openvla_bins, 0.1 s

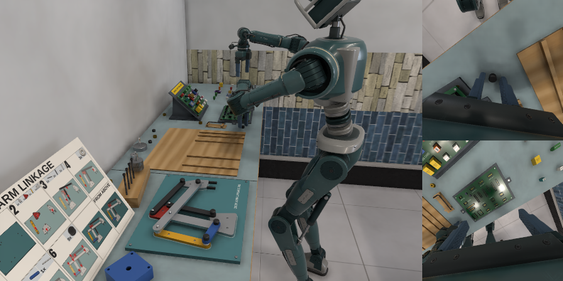R 176 -382 1801, 1 91 42, 50 -37 78, 110. L 167 -84 1683, 2 90 43, -82 26 -52, 32. Base. Camera 652, -1 -91 -42

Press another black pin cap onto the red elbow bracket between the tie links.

128 128 128 128 128 128 255 128 129 128 128 128 128 23 128 128 128
